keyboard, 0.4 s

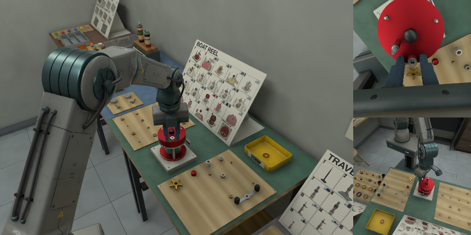R -48 606 686, -1 100 -1, 99 1 12, 25. Camera 731, -3 61 79, 100 5 0

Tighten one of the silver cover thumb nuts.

> w1 q45
